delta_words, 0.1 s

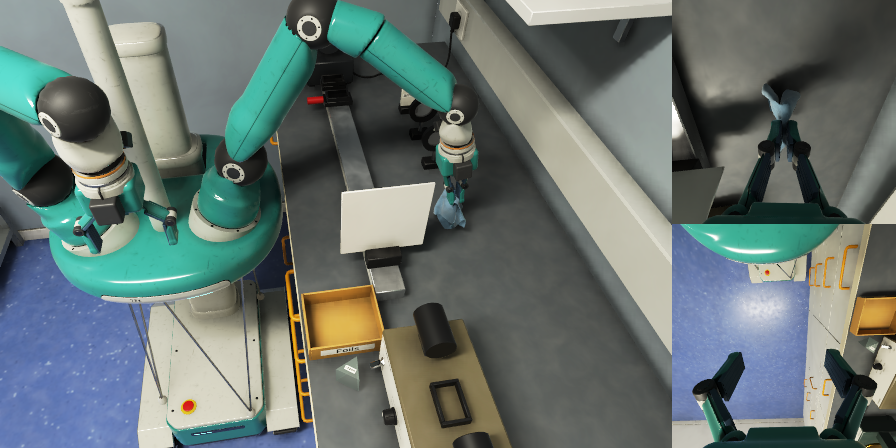R -290 554 465, 0 100 0, 99 0 16, 96. L 258 729 748, 17 99 3, 97 -17 16, 6. Camera 823, 0 74 67, 100 -1 0

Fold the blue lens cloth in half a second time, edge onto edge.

R right 0 L right 12 near 2 tipaway 2 tipright 10 close 1
